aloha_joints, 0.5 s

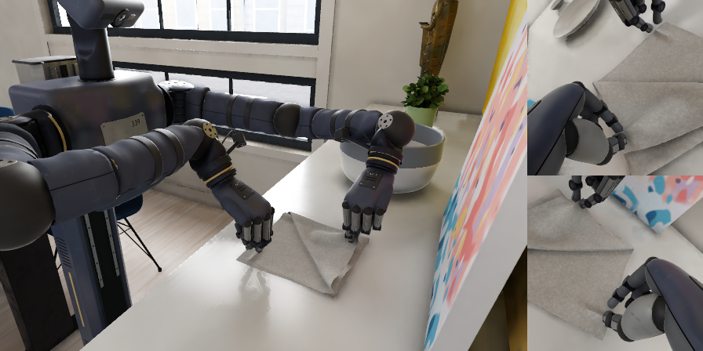R joints 97 31 -94 123 58 -90 96, 481 -56 36, 2 0 -100, 100 -5 2, 0, tips 15 37 124, 16 56 125, 6 44 74, -10 40 66, -22 39 60. L joints 83 16 -68 48 106 -87 -68, 637 66 36, 0 -1 -100, 16 99 -1, 0, tips 16 -40 123, 16 -55 124, 6 -44 67, -10 -41 59, -21 -41 53. Torso joints 648. Camera 757 -540 428, -43 81 -41, 88 47 1
[1.456, 0.283, -1.182, 0.838, 1.856, -1.514, -1.184, 0.00, 0.016, -0.040, 0.123, 0.016, -0.055, 0.124, 0.006, -0.044, 0.067, -0.010, -0.041, 0.059, -0.021, -0.041, 0.053, 1.699, 0.537, -1.632, 2.142, 1.007, -1.574, 1.673, 0.00, 0.015, 0.037, 0.124, 0.016, 0.056, 0.125, 0.006, 0.044, 0.074, -0.010, 0.040, 0.066, -0.022, 0.039, 0.060, 0.648]

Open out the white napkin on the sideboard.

[1.470, 0.283, -1.180, 0.843, 1.854, -1.524, -1.173, 0.00, 0.016, -0.041, 0.123, 0.017, -0.053, 0.123, 0.006, -0.044, 0.067, -0.010, -0.041, 0.059, -0.021, -0.041, 0.054, 1.712, 0.536, -1.614, 2.131, 1.043, -1.581, 1.654, 0.00, 0.015, 0.037, 0.124, 0.016, 0.057, 0.125, 0.006, 0.043, 0.075, -0.010, 0.040, 0.066, -0.021, 0.039, 0.059, 0.648]
